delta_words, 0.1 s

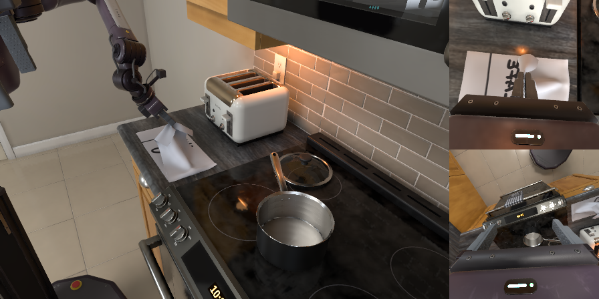R -264 153 388, 14 99 4, -25 0 97, 110. L -184 534 968, 49 82 28, 50 -1 -87, 2. Camera 646, 0 56 83, 100 0 0

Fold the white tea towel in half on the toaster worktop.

R near 1 tipaway 0 L left 21 down 28 away 40 tipaway 0 open 3
